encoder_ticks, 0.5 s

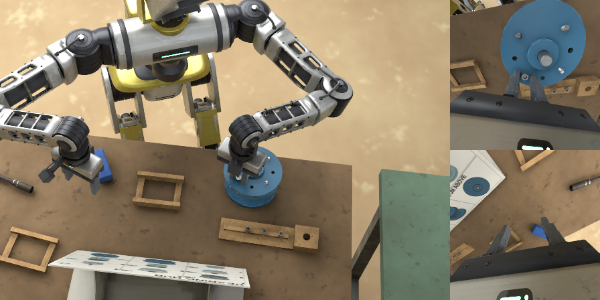R joints 88 67 -65 117 -79 111 -83, 362 -294 961, 0 0 -100, -72 -70 0, 65. L joints 83 29 -73 105 88 -105 -149, 409 87 898, 0 0 -100, 70 72 0, 21. Torso joints 304. Base. Camera 1249 -288 2466, -50 20 -84, 28 96 6
3051,2816,1313,3381,1146,3316,1106,65,2997,2381,1221,3245,3052,854,350,21,304,0,0,2048

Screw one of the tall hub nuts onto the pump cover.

3051,2816,1313,3381,1146,3316,1106,65,2991,2381,1228,3246,3048,850,608,21,304,0,0,2048
